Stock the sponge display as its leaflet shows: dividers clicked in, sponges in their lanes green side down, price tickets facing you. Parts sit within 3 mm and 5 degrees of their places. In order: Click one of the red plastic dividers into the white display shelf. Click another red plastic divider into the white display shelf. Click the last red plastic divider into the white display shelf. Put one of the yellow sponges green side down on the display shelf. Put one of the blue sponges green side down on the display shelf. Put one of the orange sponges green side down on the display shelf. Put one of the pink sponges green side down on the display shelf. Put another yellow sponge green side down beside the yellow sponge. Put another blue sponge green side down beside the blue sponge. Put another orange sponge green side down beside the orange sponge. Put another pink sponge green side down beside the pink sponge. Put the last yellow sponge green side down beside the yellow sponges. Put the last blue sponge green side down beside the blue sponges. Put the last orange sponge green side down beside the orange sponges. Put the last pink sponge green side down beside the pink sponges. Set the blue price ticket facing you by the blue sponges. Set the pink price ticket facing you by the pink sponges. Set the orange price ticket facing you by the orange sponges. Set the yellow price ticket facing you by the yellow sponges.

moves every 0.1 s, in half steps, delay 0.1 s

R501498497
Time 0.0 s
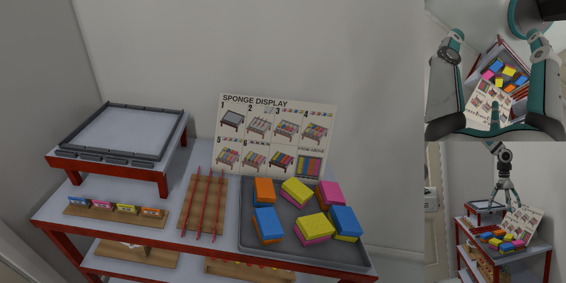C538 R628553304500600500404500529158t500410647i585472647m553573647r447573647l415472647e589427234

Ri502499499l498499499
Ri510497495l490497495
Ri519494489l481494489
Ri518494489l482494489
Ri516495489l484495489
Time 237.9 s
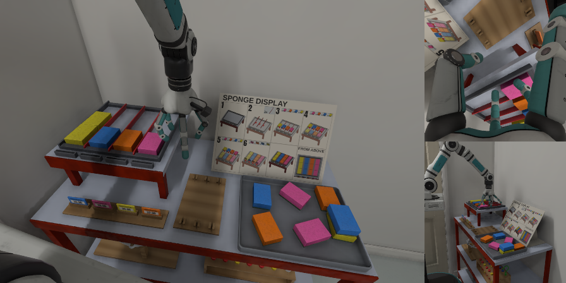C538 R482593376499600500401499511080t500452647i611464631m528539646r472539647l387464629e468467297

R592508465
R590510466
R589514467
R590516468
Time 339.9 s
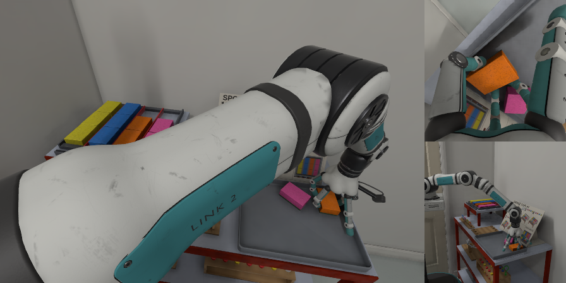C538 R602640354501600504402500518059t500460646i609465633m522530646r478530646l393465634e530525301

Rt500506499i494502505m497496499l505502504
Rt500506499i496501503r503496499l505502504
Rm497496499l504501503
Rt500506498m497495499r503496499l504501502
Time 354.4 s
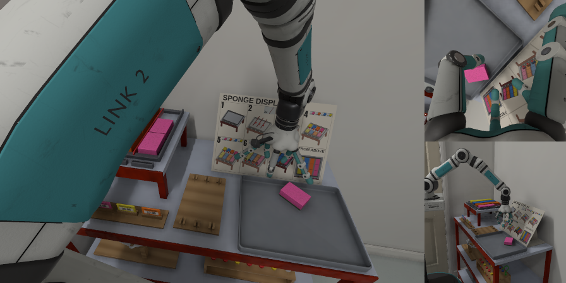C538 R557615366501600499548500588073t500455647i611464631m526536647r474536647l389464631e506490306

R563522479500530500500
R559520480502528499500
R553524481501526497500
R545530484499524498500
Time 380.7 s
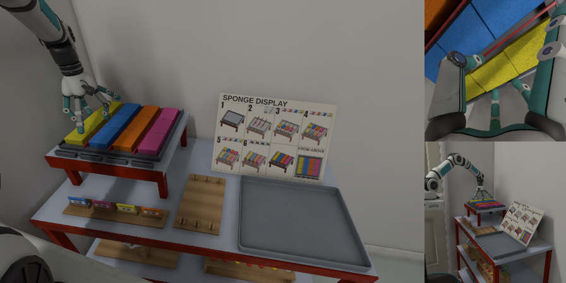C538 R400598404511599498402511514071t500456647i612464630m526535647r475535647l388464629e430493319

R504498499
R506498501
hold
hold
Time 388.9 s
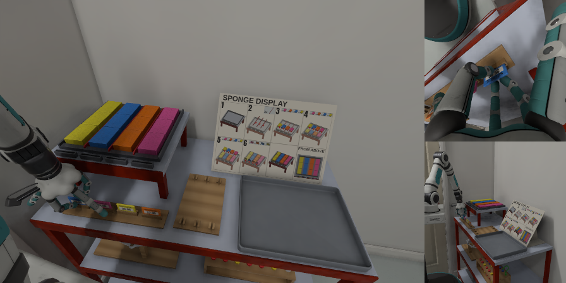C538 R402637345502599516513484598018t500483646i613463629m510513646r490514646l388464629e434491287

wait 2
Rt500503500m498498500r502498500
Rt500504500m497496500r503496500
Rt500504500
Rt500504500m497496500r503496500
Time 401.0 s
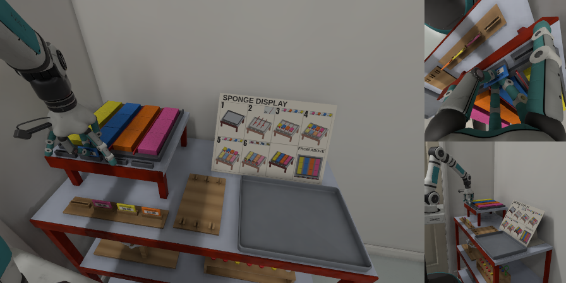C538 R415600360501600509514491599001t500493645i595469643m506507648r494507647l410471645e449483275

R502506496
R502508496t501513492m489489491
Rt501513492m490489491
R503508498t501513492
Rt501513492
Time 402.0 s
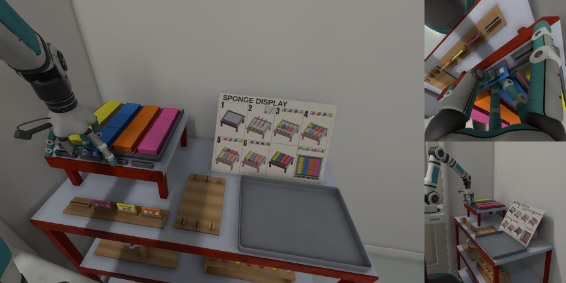C538 R415600360501600509514491599001t500493645i595469643m506507648r495507647l410471645e449483275

R501498497t501513492
Rt501513492m489489491
Rt502513492
Rt501510494m492491493r509490492
Rt500503498m497497498r503497498
Rt500499500m500501500r500501500
hold
Rt500499500m500500499r500500499
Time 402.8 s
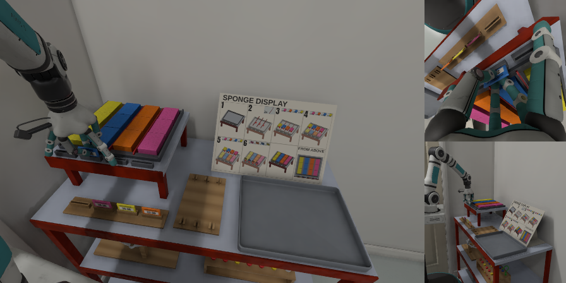C538 R415599360501600509514491599004t500491646i595469643m507508648r493509648l410471645e449483274

Rm500500499r500500499
Rt500497499i501500499m502502499r498502499l498500499
Rt500492500i506498496m504506500r496505500l491497496
Rt500491500i510497493m503505499l487496493
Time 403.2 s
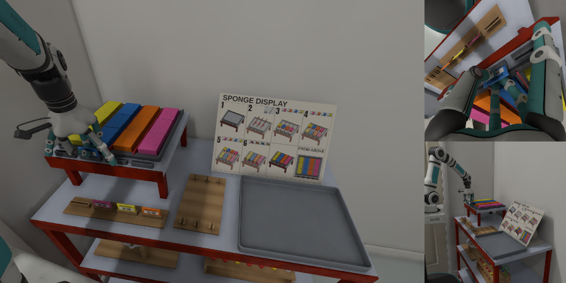C538 R415600360501600509514491599009t500488645i596469642m509510647r492510647l408470644e449483274

Rt500495501i513496490r498504500l487495492
Rt500499501l488496491
Ri508497493m500501500l489496491
Ri505498495
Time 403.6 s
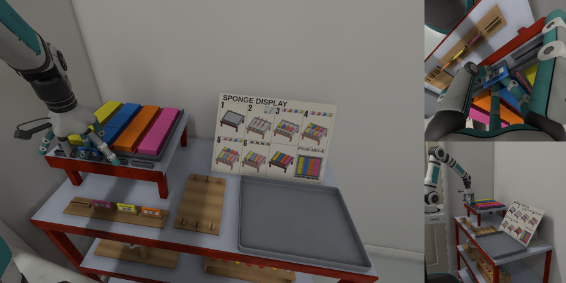C538 R415600360501600509514491599018t500483647i609465633m511514646r490514647l393465634e449483274

Ri504499497l495498496
Rl497499498
hold
hold
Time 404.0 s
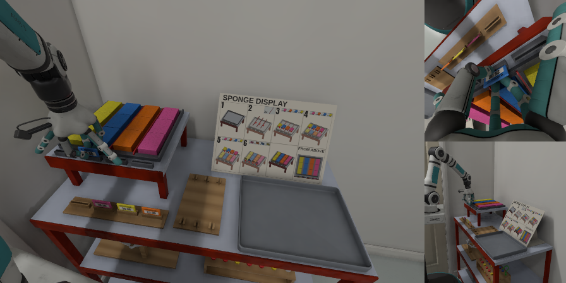C538 R415600360501600509514491599018t500483647i613464629m510514646r490514647l388463630e449483274

R502492499
R502484499
R503472498
R502464496
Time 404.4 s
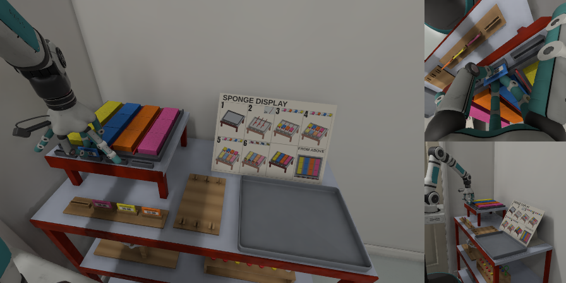C538 R415597360501600509514491599018t500483647i613464629m510514646r490514647l389464631e450483273

R501454494
R502450489
R508470466502500499500
R513494441506500498500
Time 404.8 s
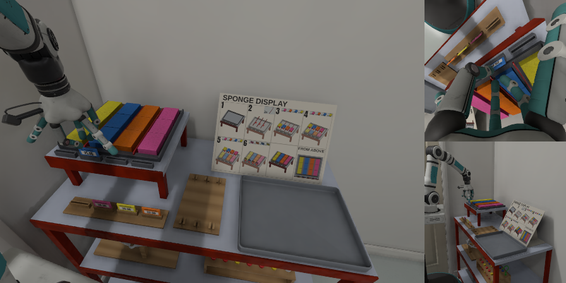C538 R416588357501600510514490599018t500483647i613464629m510514646r490514647l389464631e452481267

R517514428506500498500
R517526433506500498500
R514544449504500499500
R511558466503500501500
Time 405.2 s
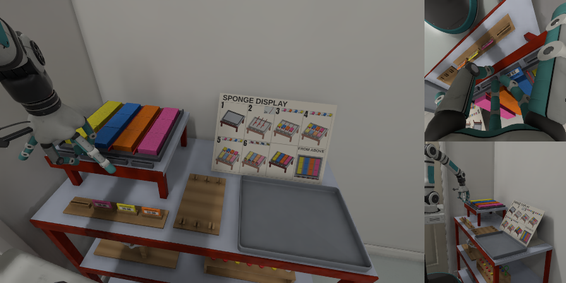C538 R419593345502599514514485598018t500483647i613464629m510514646r490514647l389464631e456480257

R509568482
R509572492
R508572497
R506568498
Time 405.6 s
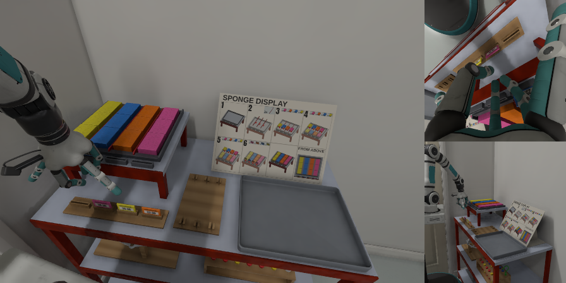C538 R420608341502599515514485598018t500483647i613464629m510514646r490514647l389464631e454480261

R506564498
R506560501
R504554502
R502548503
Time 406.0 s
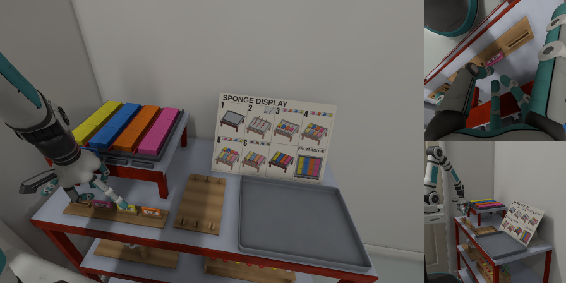C538 R421623342502599515514485598018t500483647i613464629m510514646r490514647l389464631e448483273

R501542502
R501538502
R503532501
R503528501
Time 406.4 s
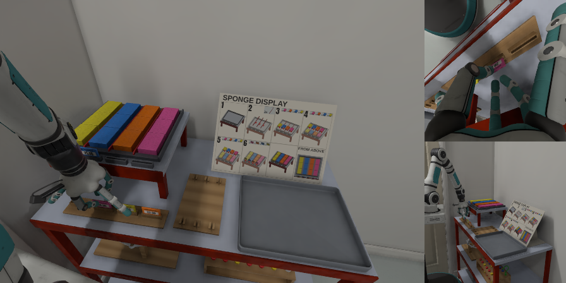C538 R421632343502599515514485598018t500483647i613464629m510514646r490514647l389464631e445486281

R502522499
R502518499
R502512499
R502506499
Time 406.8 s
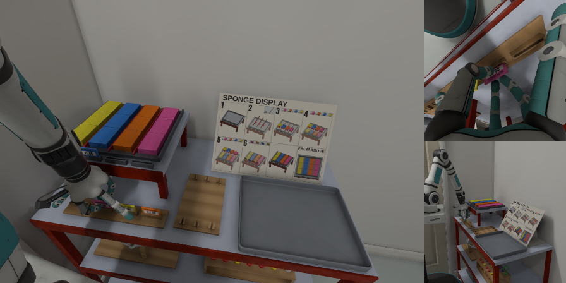C538 R421636343502599515514485598018t500483647i613464629m510514646r490514647l389464631e444487284

R501502497
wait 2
R502498499
Rt500502500m499499500r501498500
R502500499t500505500m497496500r503496500
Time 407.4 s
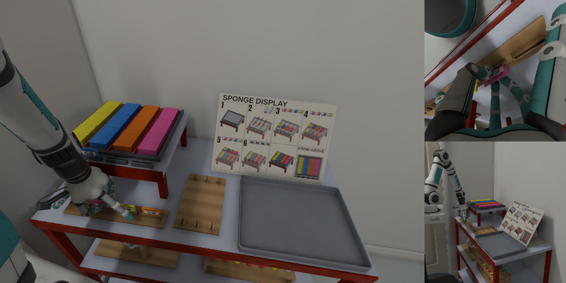C538 R421637343502599515514485598018t500483647i613464629m510514647r490514647l389464631e443488285

R502502499t500505500r503496500
Rt500505500m497496500r503495500
Rt500505500m497496500r504495500
Rt500505500m497496500r504495500
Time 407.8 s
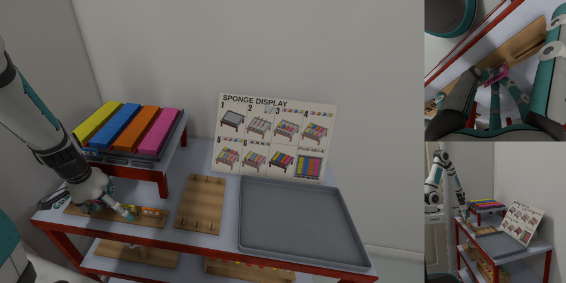C538 R421637343502599515514485598007t500489647i613464629m507510647r493509648l389464631e443488285

Rt500505500m496495500r505494502
Rt500500499m495494502r504496501
Rt500506496i499500501m496495496r505494494l499500499
Rt500512492i496501503m493491490r509489488l502501502
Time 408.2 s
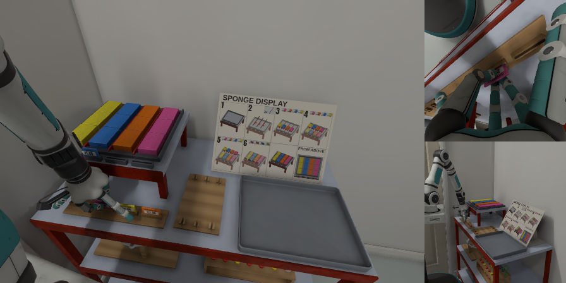C538 R421637343502599515514485598002t500490647i613464629m507507651r494507651l389464631e443488285

Rt500517489i493502506m490489486r511487485l505502505
Rt500515491m490489489r510487488l507502506
Rt500512492i494502505l507502506
Rt500512493i494502505m491487490l506502505
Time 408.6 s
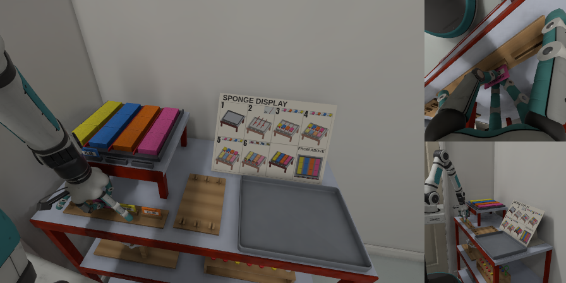C538 R421637343502599515514485598001t500494645i607465635m506508647r494508648l394466635e443488285

Ri494502505
Ri494502504l503501502
R502494499i497501502
R502492499
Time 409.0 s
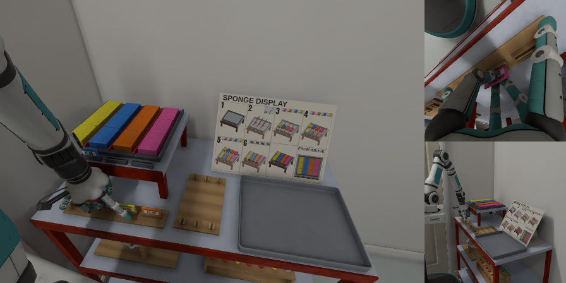C538 R421637343502599515514485598001t500494645i599468641m506508647r494508648l401468641e443488285

R503488498i497501502
R503486498
R501482497
R501478497
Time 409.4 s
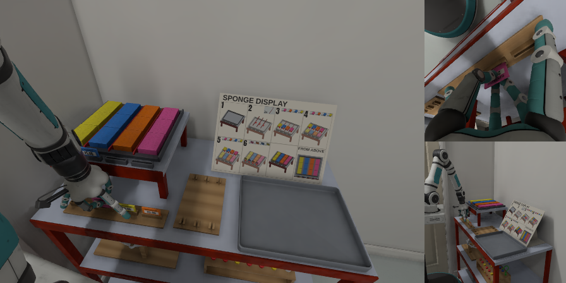C538 R421634343502599515514485598001t500494645i596469642m506508647r494508648l403468642e444487283

R501474497
R502470499
R505456497
R511440495
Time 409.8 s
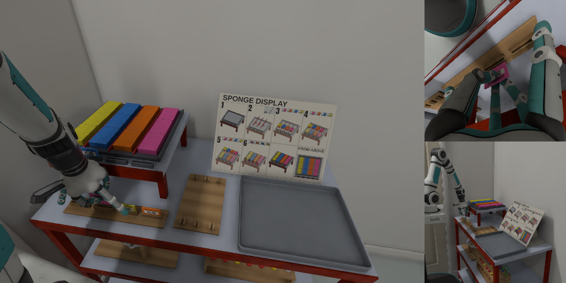C538 R422627343502599515514485598001t500494645i596469642m506508647r494508648l403468642e447484277

R520432494
R528428495
R533428495
R536428493
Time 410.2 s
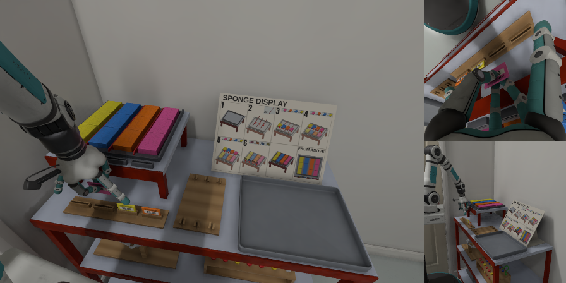C538 R427612342502599515514485598001t500494645i596469642m506508647r494508648l403468642e454481263

R536428493
R534430494497500499500
R537432497
R537438501
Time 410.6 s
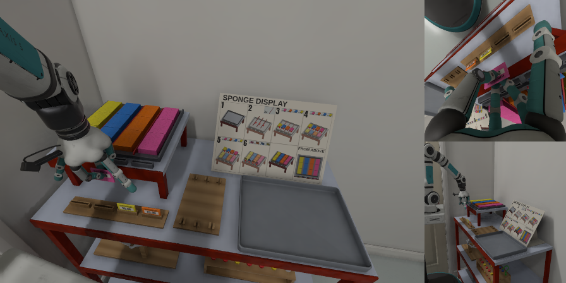C538 R434597341501599514514486598001t500494645i596469642m506508647r494508648l403468642e459480250

R543450510497500499500t500513492r509487490
R545464520
R546478532497500499500
R545490535496500501500
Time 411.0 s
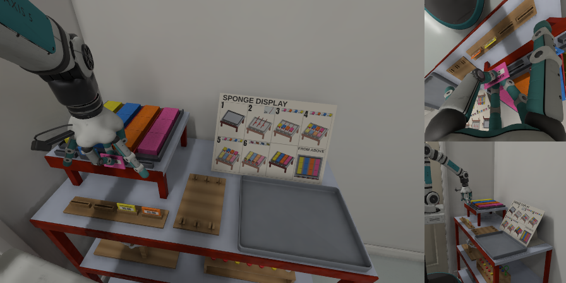C538 R442590344501599513514487598001t500494645i596469642m506508647r494508648l403468642e460480247

R541498533
R536498531497500499500
R533498528
R528502524499500498500
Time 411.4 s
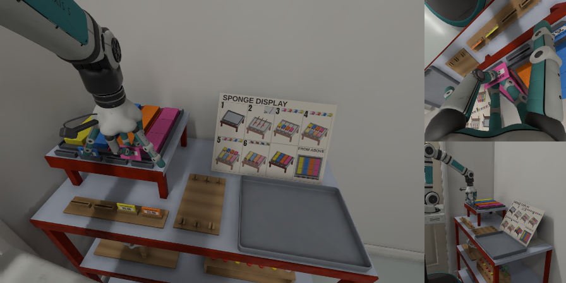C538 R451589352501600510513490599001t500494645i596469642m506508647r494508648l403468642e459480255

R521510517
R514516510
R509518503500500500500
R504518499
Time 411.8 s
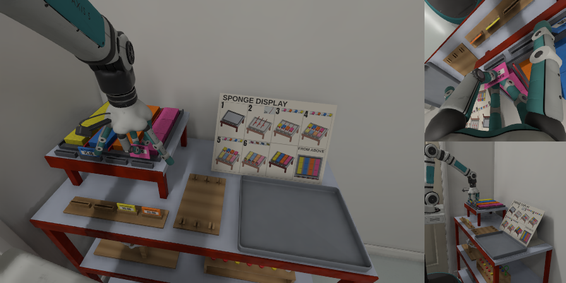C538 R454592355501600509513491599001t500494645i596469642m506508647r494508648l403468642e458480259

R501514497
R501510497
hold
Rt500514491m491488491r509487491
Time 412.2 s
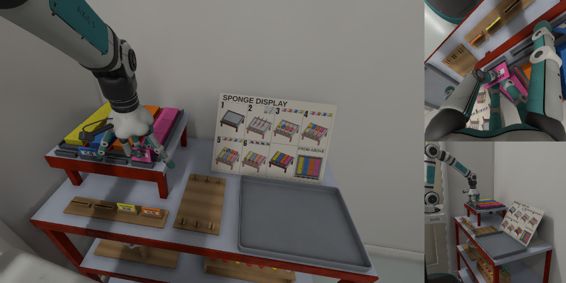C538 R454595354501600509513491599001t500494645i596469642m506508647r494508648l403468642e458480261

hold
hold
R502500499
R500502500
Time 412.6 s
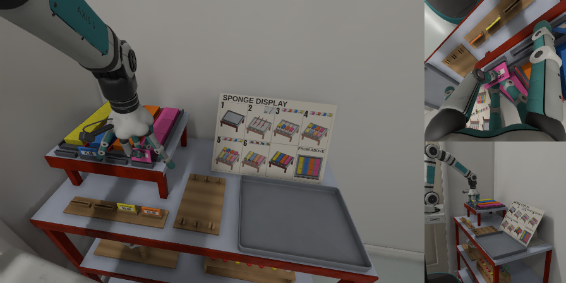C538 R454595354501600509513491599001t500494645i596469642m506508647r494508648l403468642e458480261

R500502500
R500504500
R501504497
R501504497
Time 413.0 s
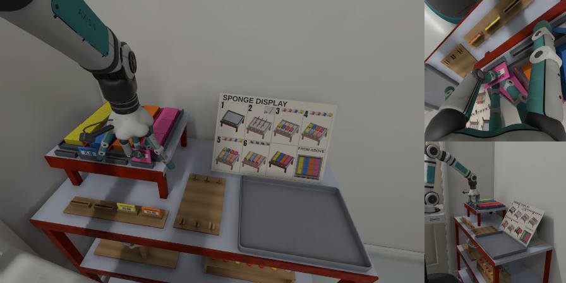C538 R454596355501600509513491599001t500494645i596469642m506508647r494508648l403468642e458480262

R502504499
R502506499
hold
R501502497
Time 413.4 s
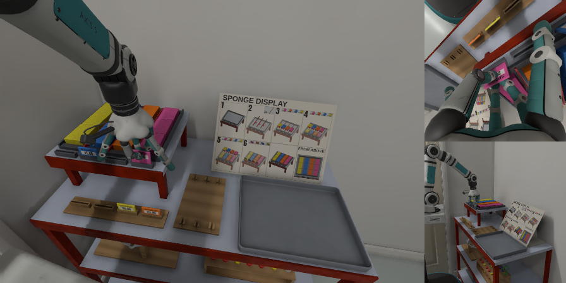C538 R454597355501600509513491599001t500494645i596469642m506509647r494508648l403468642e458480263

hold
R503500498
hold
hold
